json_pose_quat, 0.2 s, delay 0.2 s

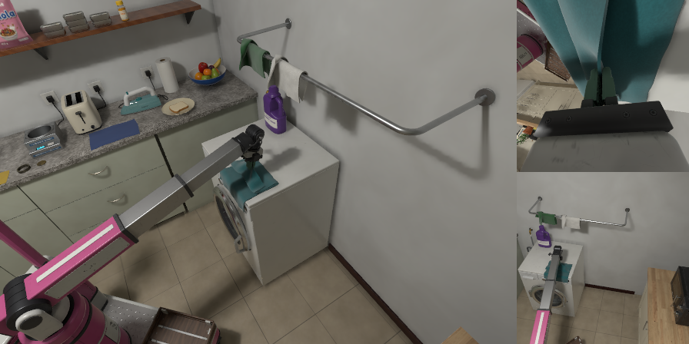R 529 817 918, -18 -18 -97, 68 69 -25, 4. Camera 915 -167 1860, -24 69 -68, 96 25 -9
{"arm": {"position": [0.529, 0.817, 0.918], "rotation": [0.049, -0.377, -0.917, 0.116], "gripper": 0.004}}

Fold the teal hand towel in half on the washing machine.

{"arm": {"position": [0.532, 0.820, 0.918], "rotation": [0.049, -0.377, -0.918, 0.116], "gripper": 0.007}}
